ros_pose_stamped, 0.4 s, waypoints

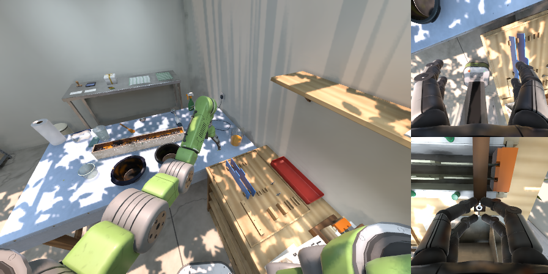R 10 -667 158, 0 -1 -100, -92 -40 0, 5, tips 19 -11 146, 18 10 146, -18 11 147, -18 -10 147. L 635 -38 291, 0 0 -100, 0 -100 0, 126, tips 18 74 147, 18 -74 147, -18 -74 147, -18 74 147. Base. Camera 116 -8 850, 73 -4 -68, -6 -100 0
right_pose: {position: {x: 0.0101, y: -0.6673, z: 0.1577}, orientation: {x: 0.835, y: -0.550, z: 0.001, w: 0.003}}
right_gripper: {position: 0.0048}
right_thumb: {thumb_x: 0.0185, thumb_y: -0.0108, thumb_z: 0.1463}
right_index: {index_x: 0.0184, index_y: 0.0099, index_z: 0.1464}
right_middle: {middle_x: -0.0184, middle_y: 0.0109, middle_z: 0.1467}
right_ring: {ring_x: -0.0184, ring_y: -0.0104, ring_z: 0.1466}
left_pose: {position: {x: 0.6350, y: -0.0378, z: 0.2908}, orientation: {x: -1.000, y: 0.000, z: 0.001, w: 0.001}}
left_gripper: {position: 0.1261}
left_thumb: {thumb_x: 0.0184, thumb_y: 0.0740, thumb_z: 0.1466}
left_index: {index_x: 0.0184, index_y: -0.0741, index_z: 0.1465}
left_middle: {middle_x: -0.0184, middle_y: -0.0741, middle_z: 0.1465}
left_ring: {ring_x: -0.0184, ring_y: 0.0741, ring_z: 0.1465}
base: {forward: 0.0000, left: 0.0000, turn_left: 0.000}

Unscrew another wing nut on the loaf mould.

right_pose: {position: {x: 0.0098, y: -0.6676, z: 0.1580}, orientation: {x: 0.835, y: -0.550, z: 0.001, w: 0.002}}
right_gripper: {position: 0.0241}
right_thumb: {thumb_x: 0.0185, thumb_y: -0.0222, thumb_z: 0.1468}
right_index: {index_x: 0.0184, index_y: 0.0230, index_z: 0.1462}
right_middle: {middle_x: -0.0184, middle_y: 0.0221, middle_z: 0.1467}
right_ring: {ring_x: -0.0184, ring_y: -0.0210, ring_z: 0.1455}
left_pose: {position: {x: 0.6349, y: -0.0379, z: 0.2908}, orientation: {x: -1.000, y: 0.000, z: 0.000, w: 0.000}}
base: {forward: -0.0001, left: 0.0000, turn_left: 0.000}
